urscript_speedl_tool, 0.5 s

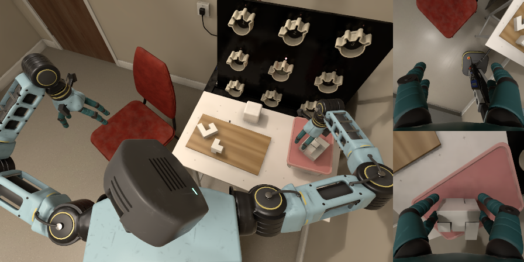R 402 901 453, -1 100 1, 77 0 64, 68, tips 19 -42 131, 19 43 131, -19 44 131, -19 -44 131. L -419 609 409, 0 100 0, 100 0 4, 112, tips 19 66 131, 19 -66 131, -19 -66 131, -19 66 131. Base. Camera 1020, -7 87 49, 100 8 0

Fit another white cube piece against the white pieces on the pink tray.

speedl(in_tool([0.000, 0.000, 0.000, 0.00, 0.00, 0.00]), a=5) # right
rq_move(45) # right
set_thumb([0.000, -0.017, 0.000]) # right
set_index([0.000, 0.017, 0.000]) # right
set_middle([0.000, 0.035, 0.015]) # right
set_ring([0.000, -0.034, 0.015]) # right
speedl(in_tool([0.000, -0.001, 0.000, 0.00, 0.00, 0.00]), a=5) # left
rq_move(0) # left
set_thumb([0.000, 0.000, 0.000]) # left
set_index([0.000, 0.000, 0.000]) # left
set_middle([0.000, 0.000, 0.000]) # left
set_ring([0.000, 0.000, 0.000]) # left
set_base([0.000, 0.000, 0.000])
